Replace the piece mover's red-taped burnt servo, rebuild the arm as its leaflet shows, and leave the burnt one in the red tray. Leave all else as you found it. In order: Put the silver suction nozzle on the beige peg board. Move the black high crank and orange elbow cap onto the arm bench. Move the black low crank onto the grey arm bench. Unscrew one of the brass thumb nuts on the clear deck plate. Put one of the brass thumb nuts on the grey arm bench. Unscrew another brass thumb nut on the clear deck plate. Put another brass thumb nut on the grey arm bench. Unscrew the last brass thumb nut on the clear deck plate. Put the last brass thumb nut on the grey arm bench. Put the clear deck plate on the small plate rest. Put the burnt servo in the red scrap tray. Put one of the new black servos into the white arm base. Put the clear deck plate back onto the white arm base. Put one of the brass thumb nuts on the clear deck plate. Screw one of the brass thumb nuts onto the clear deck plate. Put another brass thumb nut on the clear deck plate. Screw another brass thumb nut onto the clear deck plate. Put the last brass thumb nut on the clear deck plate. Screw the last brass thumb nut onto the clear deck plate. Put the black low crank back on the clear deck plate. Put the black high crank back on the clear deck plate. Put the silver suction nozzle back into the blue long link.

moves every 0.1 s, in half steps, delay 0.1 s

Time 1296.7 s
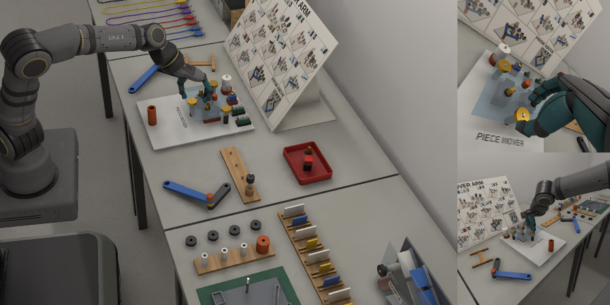C544 R479761571500600500600500494040t513514604i518564605m504569606e392697523

R484474536500474500500
R478484550500462502500
R476488556500456502500m500498500
R476490558500454500500
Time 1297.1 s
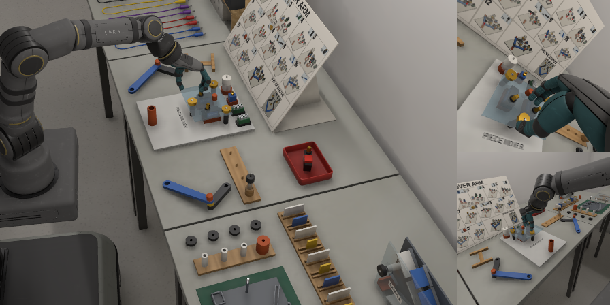C544 R477757576500600500600500507039t513514604i518564605m504566605e390696523

R474492560500454500500
R474492560500454500500
R474492560500454500500
R476490558502454500500
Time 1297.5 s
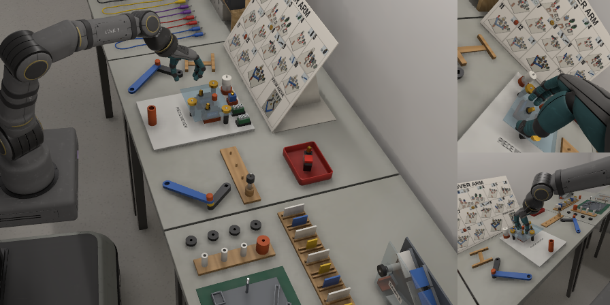C544 R473756585500600500595500531038t513514604i518564605m504565605e392697521

R476492558502454500500
R474498558502454500500
R472504558500456500500
R472510560500456500500
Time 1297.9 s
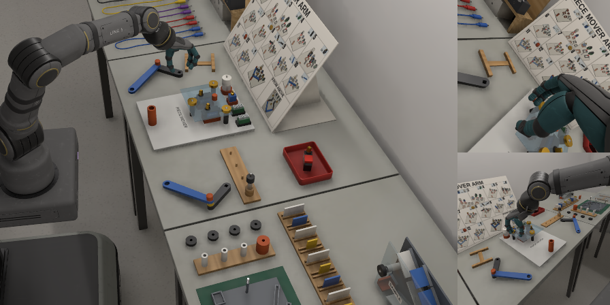C544 R469755595500600500583500555038t513514604i518564605m504564605e399700517

R474514560500458500500
R474516560500458502500
R472516560500458502500
R472516558500458500500
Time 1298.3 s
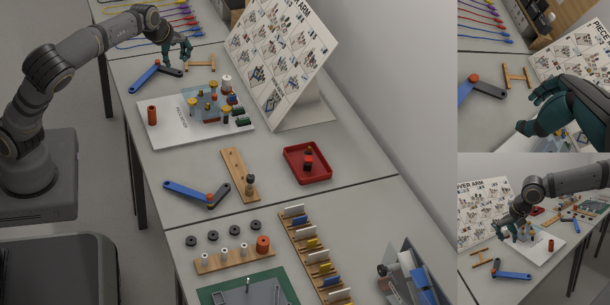C544 R464757604500600500569500573038t513514604i518564605m504564605e406704518

R472516558502456500500
R474516558502456500500
R476516558502458500500
R480520546500466500500
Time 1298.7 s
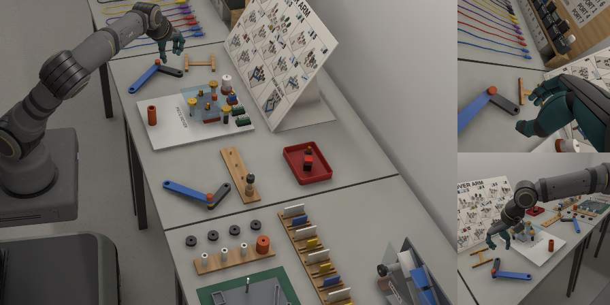C544 R461760612500600500553500585038t513514604i518564605m504564605e412707519

R486526532500476500500
R490530520500484500500
R492530516502488500500
R492530514502490500500
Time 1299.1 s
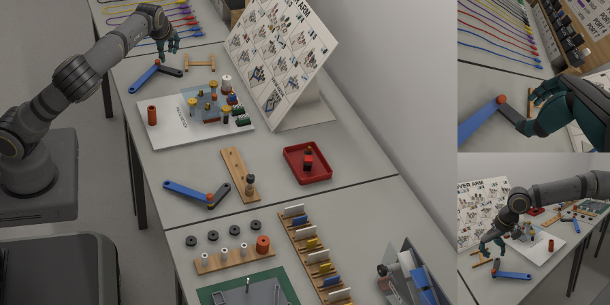C544 R458764618500600500541500591038t513514604i518564605m504564605e418711521

R492530512500490500500
R494522508
hold
hold
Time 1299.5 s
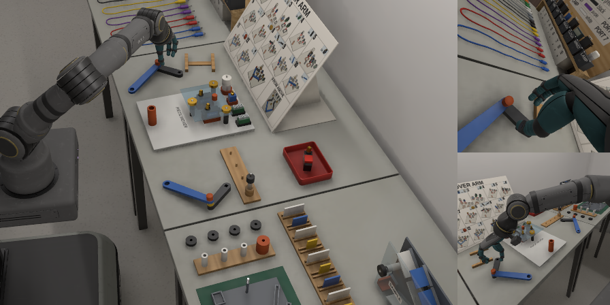C544 R457768620500600500536500593038t513514604i518564605m504564605e420713522

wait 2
R500502500
R502506500
R502512500
R502514500
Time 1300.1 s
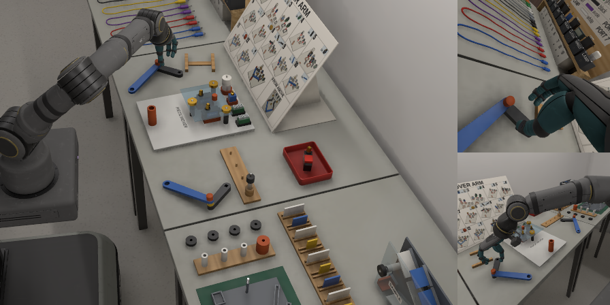C544 R457769620500600500536500593038t513514604i518564605m504564605e420714523

R500516500
R500516500
R500516500
R500516500
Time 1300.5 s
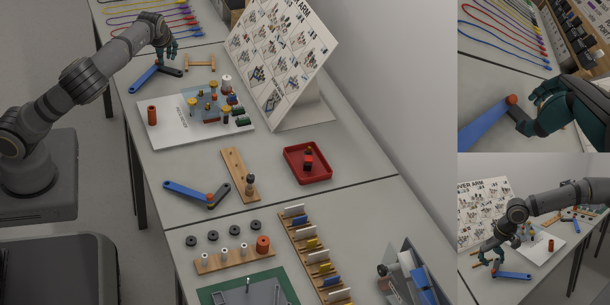C544 R457771620500600500536500593038t513514604i518564605m504564605e421714523

R500516500
R500516500
R500516500
R502514500
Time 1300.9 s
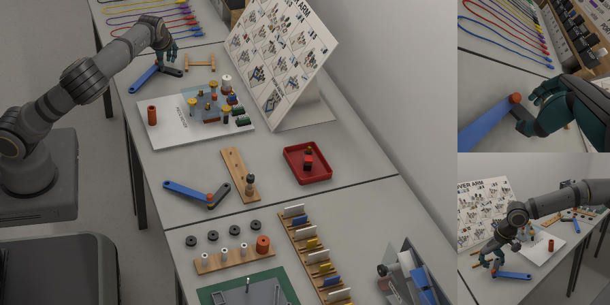C544 R457774620500600500536500593038t513514604i518564605m504564605e421714523

R502512500
R502512500
R500512498
R500512498
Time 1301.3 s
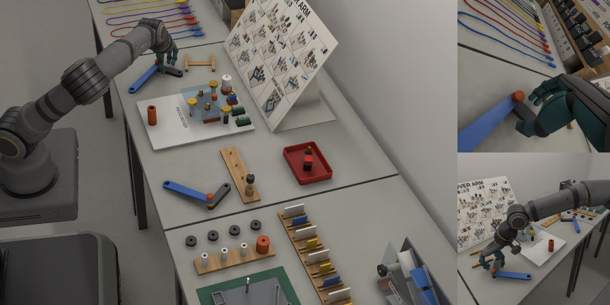C544 R457776620500600500536500593038t513514604i518564605m504564605e422715523

R500510498
R502508500
hold
R500502500
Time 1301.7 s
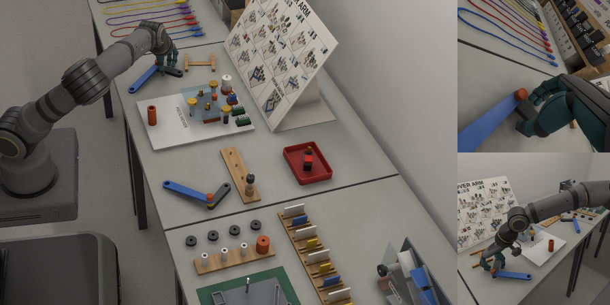C544 R457778620500600500536500593038t513514604i518564605m504564605e422715524

hold
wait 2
Rt500504500i500495500m500495500
hold
Rt500504500
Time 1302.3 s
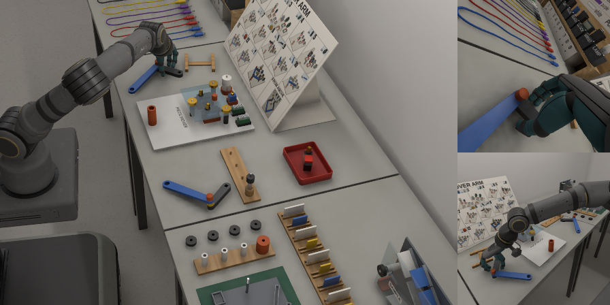C544 R457778620500600500536500593035t513515604i518562605m504562605e422715524

Rt500504500i500496500m500495500
Ri500496500m500495500
Rt500503500i500496500
Rt500503500i500496500m500495500
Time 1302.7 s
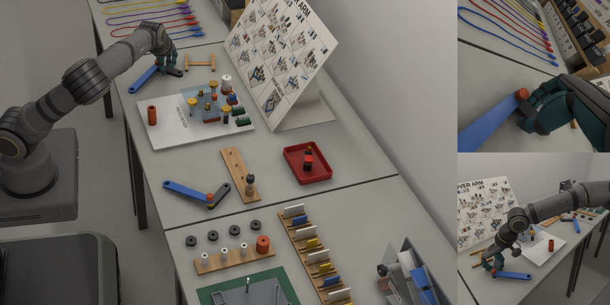C544 R457778620500600500536500593025t513519604i518557605m504556605e422715524

Rt500504500i500496500m500495500
Ri500496500
Rt499504500i500495500m500495500
Rt499504500i500495500m500497500
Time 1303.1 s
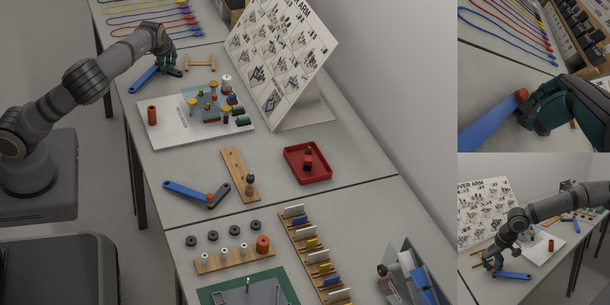C544 R457778620500600500536500593017t513523604i518552605m504552605e422715524

Rt500499500i500497500m500501500
Rt501511497i500494498m500497498
Rt502523491i499487494m500492496
Rt504532486i499481491m500489495
hold
Ri500481491m501489495
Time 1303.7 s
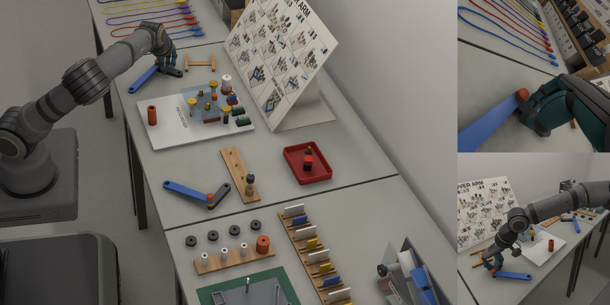C544 R457778620500600500536500593012t513525604i516550605m503550605e422715524

Rm501490496
Rt503530486i502480491
Rt502530486
hold
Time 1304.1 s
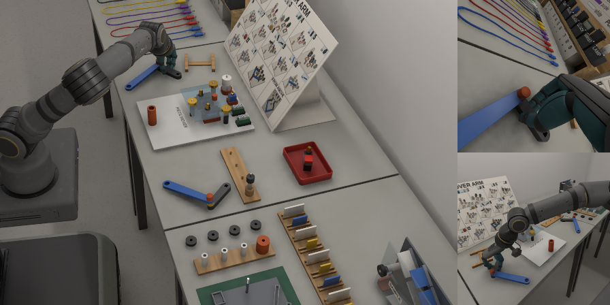C544 R457778620500600500536500593012t515525604i515550605m503549605e422715524

R500496498
R500492498
R500488500
R500484500
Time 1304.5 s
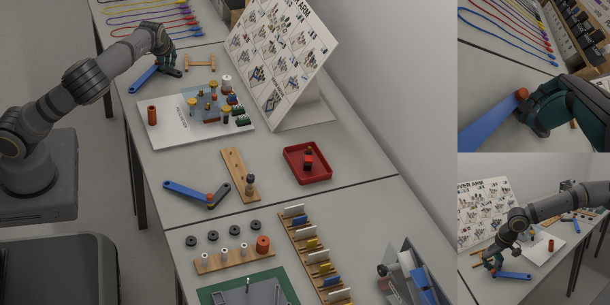C544 R457778620500600500536500593012t514525604i519550605m504549605e422715524

R500478500
R500468500
R502460500
R502454500
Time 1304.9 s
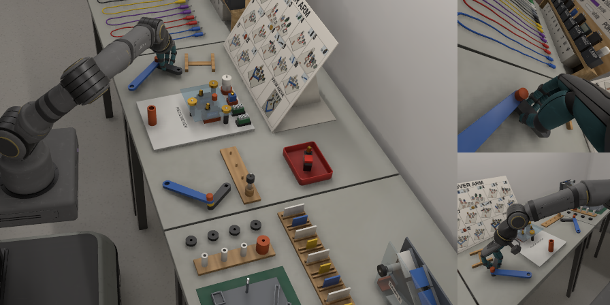C544 R457774621500600500536500593012t514525604i519550605m504549605e421715523

R502454500
R502454500
R500462500
hold
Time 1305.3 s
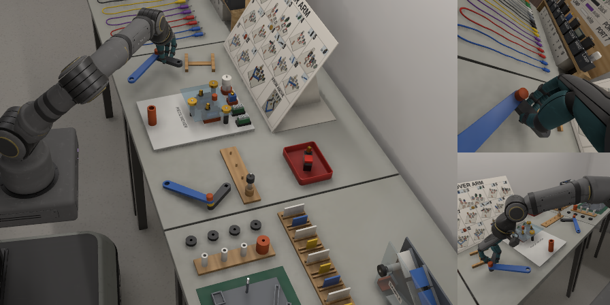C544 R457768621500600500536500593012t514525604i519550605m504549605e420714523

hold
hold
hold
R502486492
R504474488
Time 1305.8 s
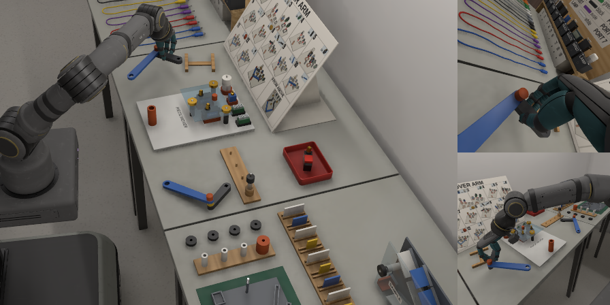C544 R457766621500600500536500593012t514525604i519550605m504549605e420713523

R506462482
R510458476t501530486i498481491
R516462464
R524472450
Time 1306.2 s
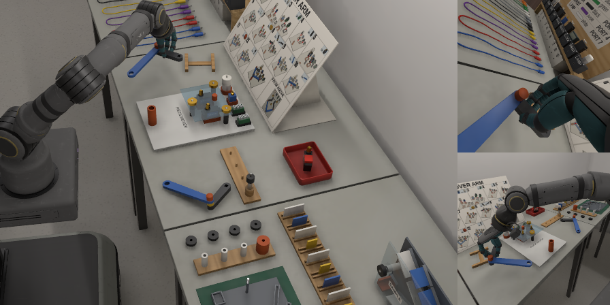C544 R458761619500600500536500593012t514525604i518550605m504549605e419713522

R530480438
R534486434500502502500
R534486434
R534486434
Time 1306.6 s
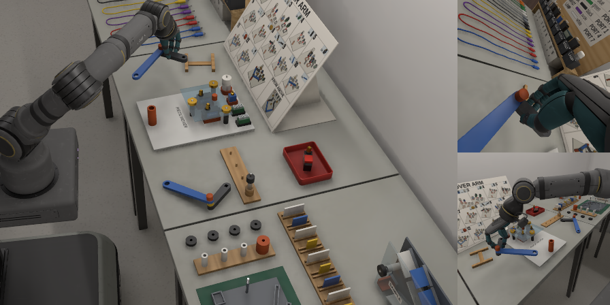C544 R463757610500600500537500593012t512525604i518550605m504550605e418713515

R532486434500502500500
R532488434
R530492438
R526496444
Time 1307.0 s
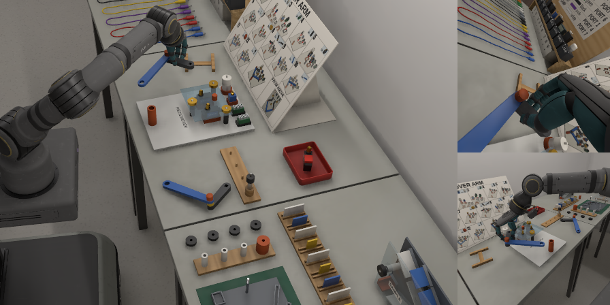C544 R467756601500600500537500593012t512525604i518550605m504550605e417714510

R524500450
R522502452
R522504452
R522504454
